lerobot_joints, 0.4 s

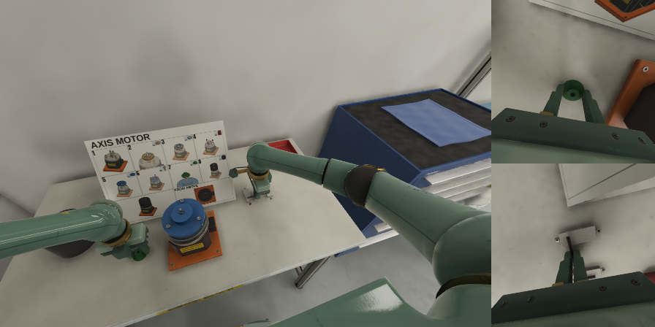R joints 55 27 -69 70 86 -95 -20, 509 -197 19, 0 -1 -100, 100 -2 0, 4. L joints 80 39 -118 95 91 -64 79, 424 223 17, 1 -1 -100, -3 -100 1, 36. Torso joints 410. Base. Camera 120 -25 628, 66 -21 -72, -31 -95 0
{"right_j1.pos": 55.0, "right_j2.pos": 26.6, "right_j3.pos": -69.3, "right_j4.pos": 69.9, "right_j5.pos": 85.7, "right_j6.pos": -95.3, "right_j7.pos": -19.9, "right_grip.pos": 4, "left_j1.pos": 80.5, "left_j2.pos": 39.1, "left_j3.pos": -118.1, "left_j4.pos": 94.6, "left_j5.pos": 91.1, "left_j6.pos": -64.0, "left_j7.pos": 79.1, "left_grip.pos": 33, "t1.pos": 410.2, "forward.pos": 0.0, "left.pos": 0.0, "turn_left.pos": 0.0}

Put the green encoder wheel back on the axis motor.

{"right_j1.pos": 55.1, "right_j2.pos": 26.6, "right_j3.pos": -69.3, "right_j4.pos": 69.9, "right_j5.pos": 85.8, "right_j6.pos": -95.4, "right_j7.pos": -19.9, "right_grip.pos": 0, "left_j1.pos": 80.5, "left_j2.pos": 39.1, "left_j3.pos": -118.1, "left_j4.pos": 94.5, "left_j5.pos": 91.2, "left_j6.pos": -64.1, "left_j7.pos": 79.0, "left_grip.pos": 0, "t1.pos": 410.2, "forward.pos": 0.0, "left.pos": 0.0, "turn_left.pos": 0.0}
